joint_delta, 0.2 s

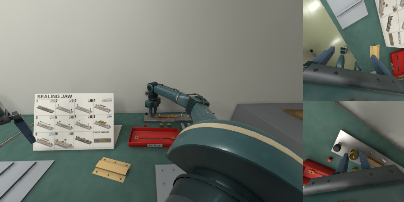R joints 60 67 -53 65 76 -94 -1, 465 -563 880, -1 0 -100, -11 -99 0, 32. L joints 112 17 -92 79 -70 98 -116, 479 43 1088, 0 0 -100, 0 -100 0, 110. Torso joints 357. Base. Head -51 28. Camera 86 -71 1313, 55 -69 -47, -78 -63 0

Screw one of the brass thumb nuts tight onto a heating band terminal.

R511502482500506503217500 B500500500
